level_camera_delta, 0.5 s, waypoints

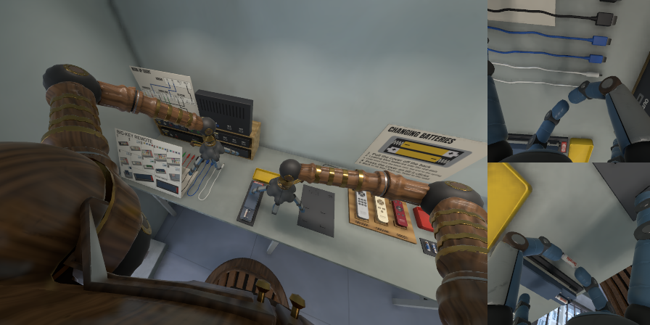R 164 771 352, -3 100 1, -34 0 -94, 36, tips 0 -28 162, 132 0 168, 0 28 163, -132 0 168. L -167 758 578, 0 100 -1, -50 1 87, 7, tips 0 13 163, 146 0 158, 0 -13 163, -146 0 158. Base. Head 20 52. Camera 837, 0 79 62, 100 0 0

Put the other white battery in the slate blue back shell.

R408500462499500497496t500501499i500500500m500498499r500500500 L500500500500500500501i500500500m500500500r501500501 B500500500 E499500
